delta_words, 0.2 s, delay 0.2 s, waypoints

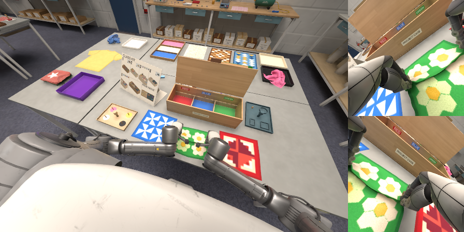R 213 700 290, 0 100 0, 30 0 95, 0, tips 17 44 134, 24 54 136, 7 54 135, -12 51 132. L 28 700 347, 0 100 0, -30 0 -95, 0, tips 18 -45 135, 24 -54 136, 6 -52 135, -11 -51 132. Base. Head 20 54. Camera 743, 0 82 58, 100 0 0

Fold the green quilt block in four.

R left 2 up 31 near 2 tipaway 1t502524490i497486494m499495497r500501500 L up 32 near 1 tipaway 1t503477491i497514495m500507496r500500500 B499500500 E500499
